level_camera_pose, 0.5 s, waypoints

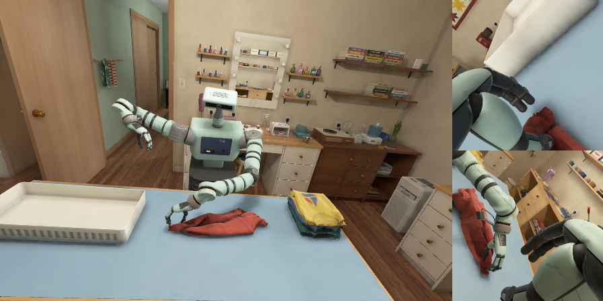R -324 403 850, 20 97 -14, 80 -25 -55, 44, tips 12 11 104, 18 68 106, 3 68 105. L -146 677 695, -17 98 -5, 94 17 29, 41, tips 12 -13 104, 18 -66 105, 3 -67 105. Base. Camera 1514, 5 41 91, 99 -11 0
R419601463520597486580475445044t500500500i500500500m500500500 L463669424483598495594517529041t500500500i500500500m500500500 B500500500

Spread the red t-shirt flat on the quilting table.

R419601463520597486580476445044 L464653425487599496594513532042
